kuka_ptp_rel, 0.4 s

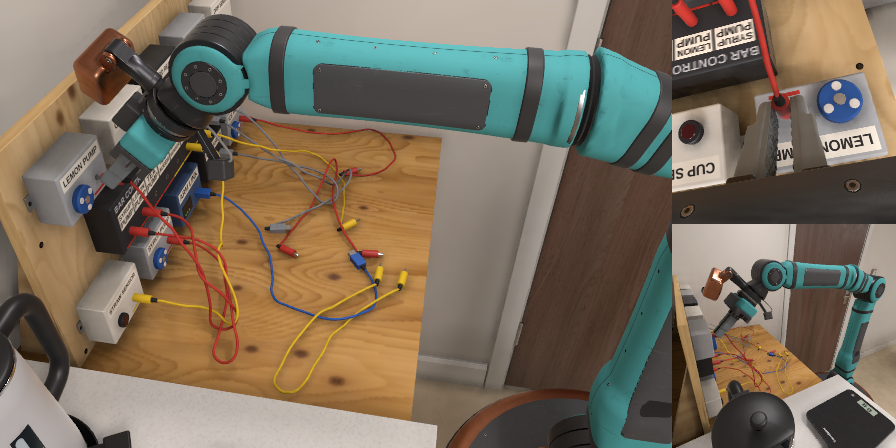R joints 21 -5 94 0 47 0, 715 -254 280, 65 -25 -71, 36 93 0, 12. Camera 555 428 738, -13 -75 -65, -98 18 -1

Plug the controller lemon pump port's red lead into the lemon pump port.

PTP_REL {A1 0.07, A2 0.43, A3 -0.42, A4 0.06, A5 0.01, A6 -0.10}
GRIP(0.2)
